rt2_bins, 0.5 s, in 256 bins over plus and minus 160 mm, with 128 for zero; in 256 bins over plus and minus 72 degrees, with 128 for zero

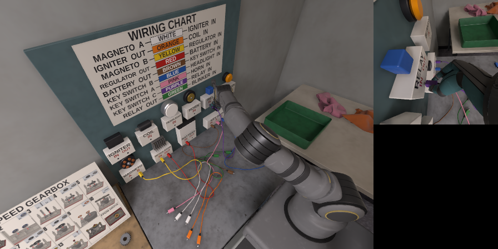R 632 -118 240, 74 16 -66, -24 -84 -48, 0, tips 9 31 104, 13 50 105, 6 38 53. Base. Camera 125 401 800, 60 -40 -69, -62 -78 -8

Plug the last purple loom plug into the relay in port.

0 134 129 129 128 128 128 255 129 129 127 128 128 128 128 128 128 128 128 128
